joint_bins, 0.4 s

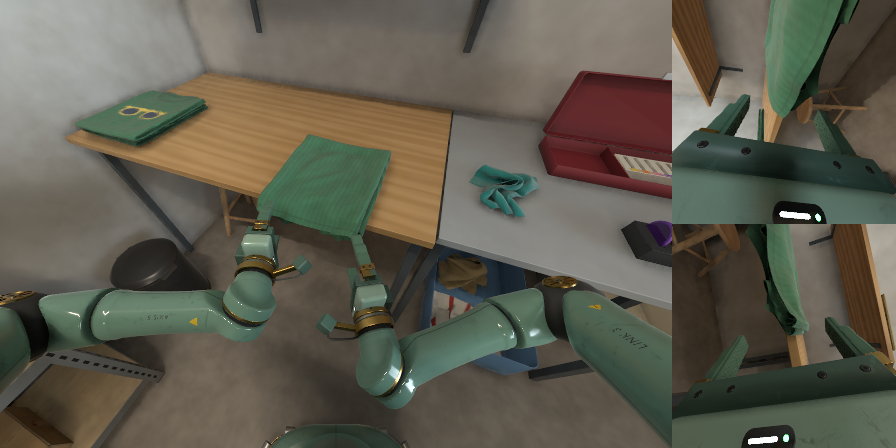R joints 68 25 -111 122 -5 -121 52, 481 -40 -8, 98 17 -6, 7 -2 100, 108. L joints 65 41 -90 127 1 -106 32, 556 145 19, 98 2 -18, -18 6 -98, 90. Torso joints 167. Base. Head 0 50. Camera 226 0 412, 64 0 -77, 0 -100 0

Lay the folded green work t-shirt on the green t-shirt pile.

128 128 128 128 128 128 128 251 117 119 119 106 93 129 151 209 128 128 128 128 128 128
